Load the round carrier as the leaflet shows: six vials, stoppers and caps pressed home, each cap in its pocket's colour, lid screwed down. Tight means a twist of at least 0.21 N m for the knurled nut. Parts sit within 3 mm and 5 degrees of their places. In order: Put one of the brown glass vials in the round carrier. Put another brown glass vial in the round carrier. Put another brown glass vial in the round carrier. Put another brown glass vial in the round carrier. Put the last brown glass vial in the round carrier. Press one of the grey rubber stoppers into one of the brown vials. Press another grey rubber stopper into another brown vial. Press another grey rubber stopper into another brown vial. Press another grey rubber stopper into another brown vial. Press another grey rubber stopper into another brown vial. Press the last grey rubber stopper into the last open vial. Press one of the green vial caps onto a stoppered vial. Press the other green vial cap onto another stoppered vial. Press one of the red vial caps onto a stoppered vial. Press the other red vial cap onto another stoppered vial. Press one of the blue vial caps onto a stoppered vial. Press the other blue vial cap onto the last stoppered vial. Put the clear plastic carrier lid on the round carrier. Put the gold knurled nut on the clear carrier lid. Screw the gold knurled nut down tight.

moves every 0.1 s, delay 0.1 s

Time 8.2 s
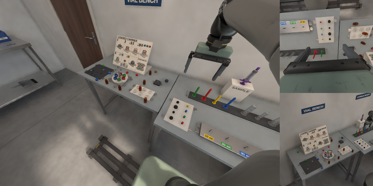C547 R569565337500600500414500551110e550522251

hold
B500502500
B500507500
B500513500
B501520500
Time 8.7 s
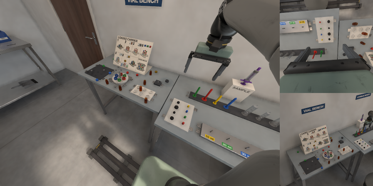C547 R569565337500600500414500551110e550522250

B501527500
B500533500
B500538500
B501543500
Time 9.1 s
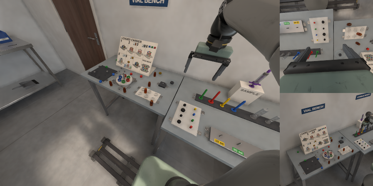C547 R569565337500600500414500551110e551522250

B502548500
B501554500
B500558499
B501561499
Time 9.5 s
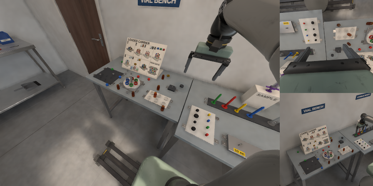C547 R569565337500600500414500551110e553522249

B502564500
B501566500
B501568500
B501569500
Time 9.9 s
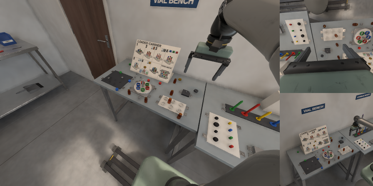C547 R569565337500600500414500551110e553522249

B501570500
B502570500
B501570500
B501569499
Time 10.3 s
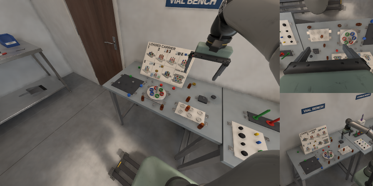C547 R569565337500600500414500551110e553522248

B501567499
B501565500
B501561500
B501558500
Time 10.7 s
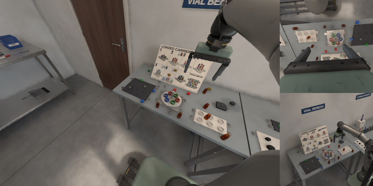C547 R569565337500600500414500551110e553522249

B501554500
B501549500
B501544500
B500539500
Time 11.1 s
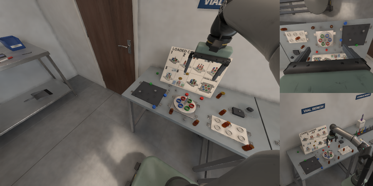C547 R569565337500600500414500551110e552522249

B500534500
B501528500
B501521500
B500515500
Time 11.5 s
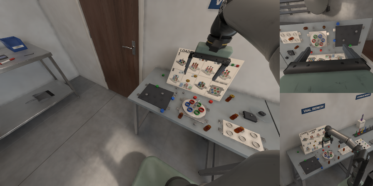C547 R569565337500600500414500551110e551522250

B500508500
hold
hold
hold
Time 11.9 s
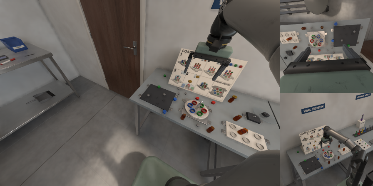C547 R569565337500600500414500551110e550522251

hold
R500510497
R500521494500500500460
R500529491500500500460
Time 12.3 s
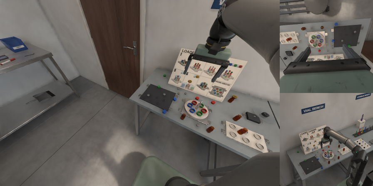C547 R569568337500600500414500551108e550522250

R500536490500500500460
R500542490500500500470
R500545490
R500546490
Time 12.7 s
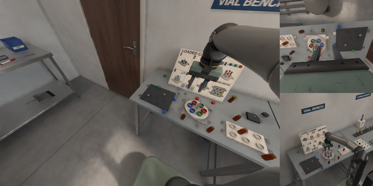C547 R569585332500600500414500551040e549521245

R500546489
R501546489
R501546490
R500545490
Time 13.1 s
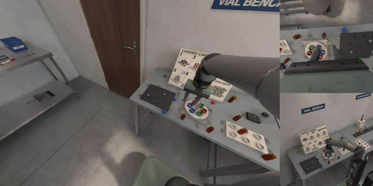C547 R569606327500600500414500551040e549521243

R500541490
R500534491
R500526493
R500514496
